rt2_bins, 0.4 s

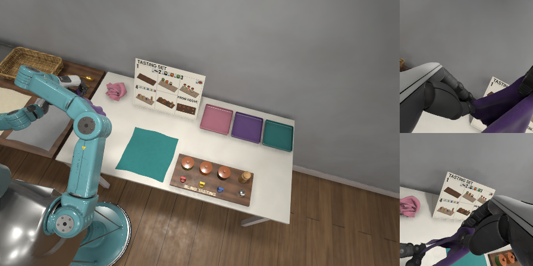R 538 -25 1227, 6 6 -100, 75 -66 0, 0, tips 15 47 121, 21 57 125, 4 56 124. L 541 30 1157, 43 -82 -38, -89 -46 0, 0, tips 12 -43 124, 21 -48 125, 3 -49 125. Base. Camera 36 -581 2051, 46 0 -89, 18 -98 10

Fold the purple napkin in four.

0 128 128 128 132 126 133 255 128 128 128 128 128 128 128 128 128 129 129 129 130 128 124 255 128 128 128 128 128 128 128 128 128 128 128 128
